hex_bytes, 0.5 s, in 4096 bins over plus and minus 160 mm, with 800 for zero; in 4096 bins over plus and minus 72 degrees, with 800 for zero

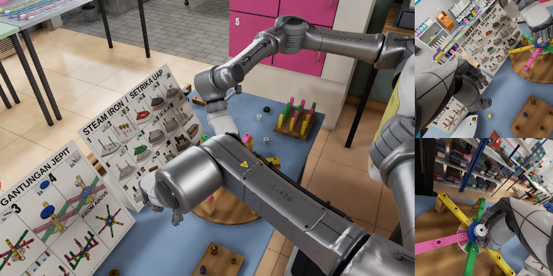R 52 684 702, 0 100 0, 35 0 -94, 31, tips 14 24 134, 26 72 136, 6 70 135, -11 47 61. L -91 560 412, 0 100 0, 61 0 -79, 32, tips 15 -27 134, 25 -75 135, 7 -75 135, -11 -44 71. Base. Camera 804, -1 66 76, 100 2 0

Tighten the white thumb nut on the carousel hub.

8008008008008008006BD7EF7A180180388F8038008998008017DF86A800800800800800800B0B800800800800800800800800800800800800800800800
